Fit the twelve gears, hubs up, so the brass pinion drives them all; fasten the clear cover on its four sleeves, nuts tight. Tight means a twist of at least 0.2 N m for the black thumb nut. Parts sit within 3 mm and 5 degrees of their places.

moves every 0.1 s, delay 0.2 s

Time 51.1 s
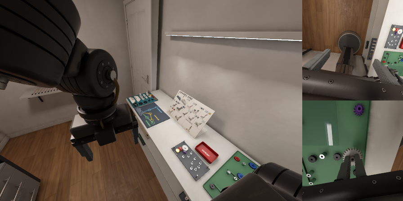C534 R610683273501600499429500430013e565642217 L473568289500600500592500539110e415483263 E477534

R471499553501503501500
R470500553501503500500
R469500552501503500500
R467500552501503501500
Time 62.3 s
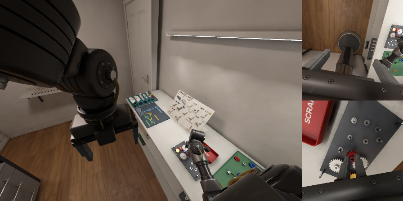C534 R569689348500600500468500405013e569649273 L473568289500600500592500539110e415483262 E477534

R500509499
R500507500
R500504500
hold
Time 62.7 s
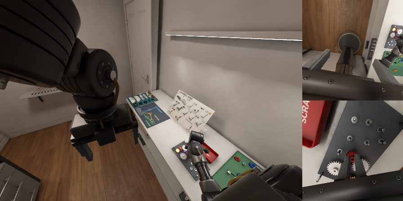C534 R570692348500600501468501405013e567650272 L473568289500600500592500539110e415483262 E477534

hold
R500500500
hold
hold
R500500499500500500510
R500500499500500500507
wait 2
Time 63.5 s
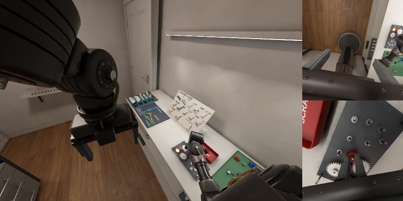C534 R570693348500600500468500405013e567650272 L473568289500600500592500539110e415483262 E477534

R500498500
R500494500
R502489499
R506484498
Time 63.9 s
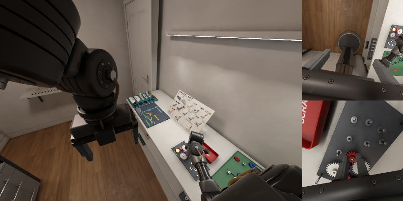C534 R570693348500600500468500405020e567650272 L473568289500600500592500539110e415483262 E477534

R513483495
R522487491
R532493486499500500506
R542497482
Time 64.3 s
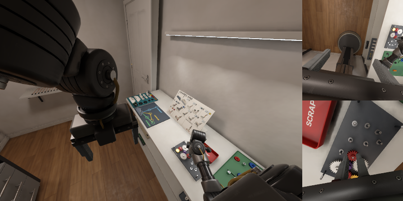C534 R572688347500600501468501405020e570649272 L473568289500600500592500539110e415483262 E477534

R549500479
R553500477
R555500476
R555500476
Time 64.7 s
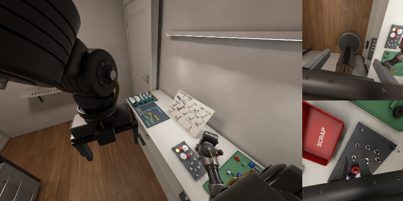C534 R588686340500600500468500405026e573649268 L473568289500600500592500539110e415483262 E477534

R556500476
R555500477
R556500477
R556500476500499499500
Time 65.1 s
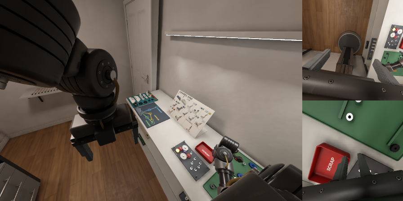C534 R610686330499600500468500405026e577649265 L473568289500600500592500539110e415483262 E477534

R552500477
R547500480
R540502484
R531506487
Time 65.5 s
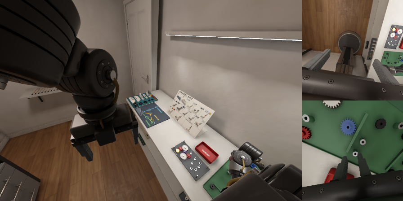C534 R632686321499600500468500405026e582648266 L473568289500600500592500539110e415483262 E477534

R520509492
R511509496
R505506498
hold
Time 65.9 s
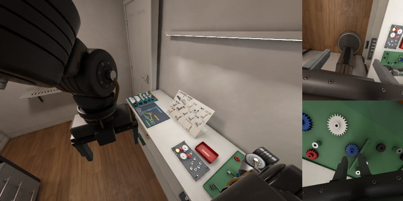C534 R645688315500600500468500405026e586646269 L473568289500600500592500539110e415483262 E477534

hold
hold
R500503500
R499506500
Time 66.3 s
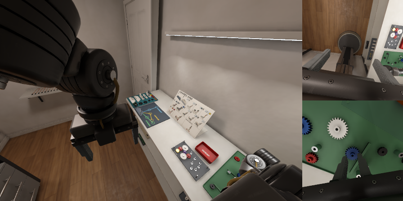C534 R647690315500600500468500405026e586646270 L473568289500600500592500539110e415483262 E477534

R499510500
R499512500
R499511500
R500508500
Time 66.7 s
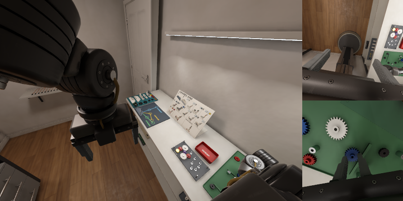C534 R647693315500600500468500405026e585646270 L473568289500600500592500539110e415483262 E477534

hold
hold
hold
R500500500500500500474
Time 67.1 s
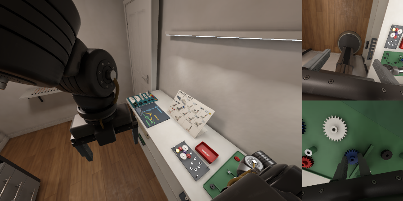C534 R647695315500600500468500405026e584646271 L473568289500600500592500539110e415483262 E477534

hold
hold
hold
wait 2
R499498500
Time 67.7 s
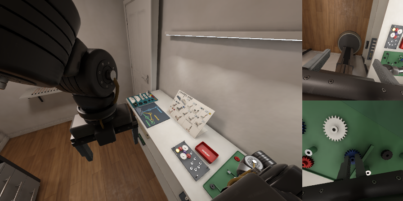C534 R647695315500600500468500405013e584646271 L473568289500600500592500539110e415483262 E477534

R499494500
R500488500
R500481500
R499477500
R497477501
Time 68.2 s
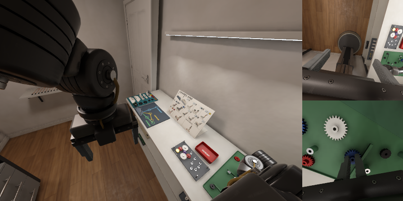C534 R646693315500600500468500405013e585646271 L473568289500600500592500539110e415483262 E477534

R491481505
R483488509
R474495514500499500500
R465499519500498500500
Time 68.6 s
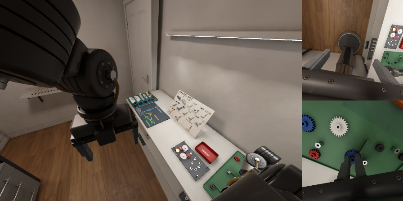C534 R645684316501600500468500405013e587646268 L473568289500600500592500539110e415483262 E477534

R457500524
R451500527500498501500
R448500529500497501500
R447500529
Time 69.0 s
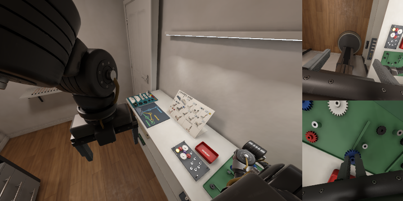C534 R632683323501600500470500405013e584647267 L473568289500600500592500539110e415483262 E477534

R447500529501498500500
R447500529501498501500
R447500529501497501500
R448499529
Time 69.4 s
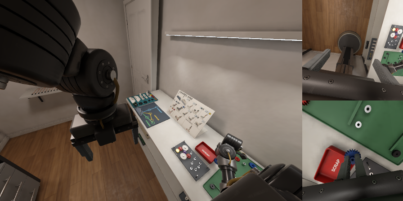C534 R610683335501600500473500404013e579648268 L473568289500600500592500539110e415483262 E477534

R451500528500498500500
R456500525500498500500
R465503520
R474507515501499501500
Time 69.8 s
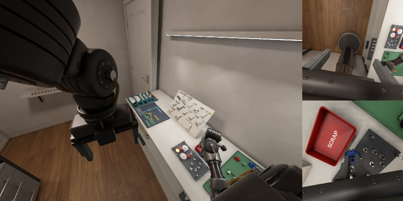C534 R589683346501600500476500403013e575648274 L473568289500600500592500539110e415483262 E477534

R482510510
R490510505
R497506502
hold
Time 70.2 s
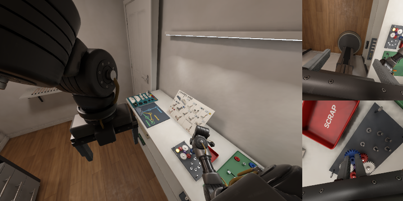C534 R577686353500600500478500402013e571648279 L473568289500600500592500539110e415483262 E477534

R500501500
hold
R500500500
hold
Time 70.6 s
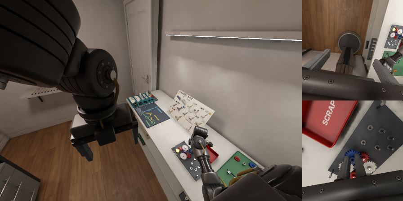C534 R577688354500600500478500402013e570648279 L473568289500600500592500539110e415483262 E477534

R500501500
R500502501500499500500
R500503501
R500503500
R500506499
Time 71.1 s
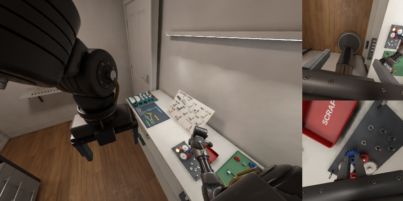C534 R577688354500600500479500402013e570648279 L473568289500600500592500539110e415483262 E477534

R500508499
R500510500
R500510500
R500507500
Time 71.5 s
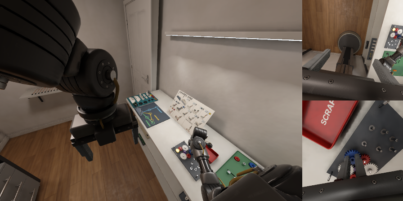C534 R577691354500600500479500402013e569648279 L473568289500600500592500539110e415483263 E477534

R500504500
R500502500
hold
hold
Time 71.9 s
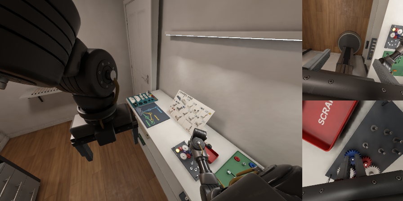C534 R577694354500600500479500402013e567648278 L473568289500600500592500539110e415483262 E477534

hold
R500500500499500500510
R500500500500500500507
R500499500500500500500
hold
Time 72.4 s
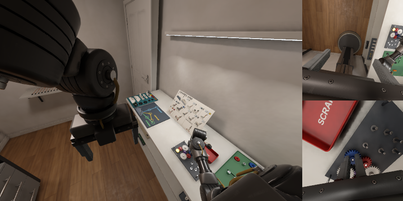C534 R577694354500600500479500402013e567648279 L473568289500600500592500539110e415483262 E477534

R500498500
R500495500
R502489499
R506483497
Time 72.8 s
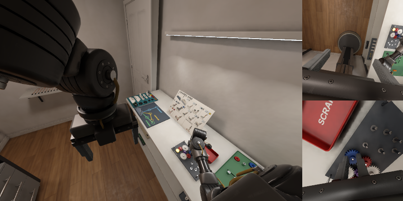C534 R577693354500600500479500402020e567648279 L473568289500600500592500539110e415483262 E477534

R513483494
R522487490
R532493485500500500506
R542497481
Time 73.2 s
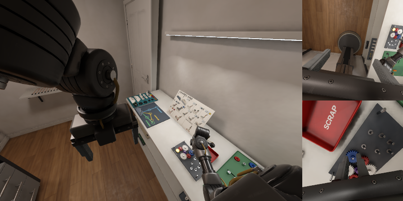C534 R580687352500600500479500402020e571648278 L473568289500600500592500539110e415483262 E477534

R548500479
R552500477
R554500475500501500500
R555500475
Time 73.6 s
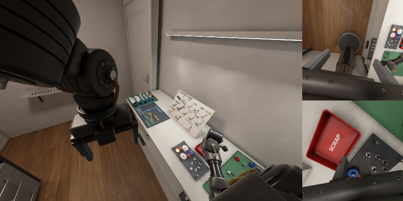C534 R598686344500600500479500402026e574648274 L473568289500600500592500539110e415483262 E477534

R556500475
R556499475
R555499475
R555500475
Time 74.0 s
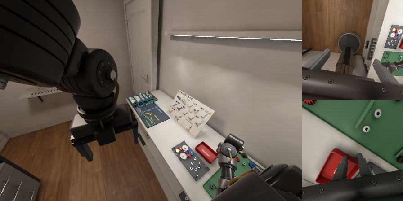C534 R617686336499600501478500402026e578648272 L473568289500600500592500539110e415483262 E477534

R555500476
R555500476
R553499477499501499500
R549500478
